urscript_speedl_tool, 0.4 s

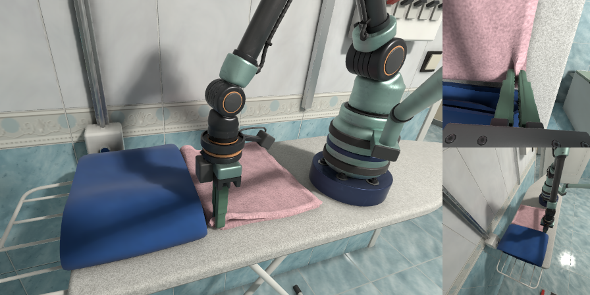R 13 346 366, 1 100 0, 33 0 -94, 5. Camera 1244, 2 47 88, 100 -5 0

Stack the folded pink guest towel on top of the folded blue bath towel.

speedl(in_tool([0.005, 0.001, -0.058, 0.00, 0.00, 0.00]), a=5)
rq_move(241)
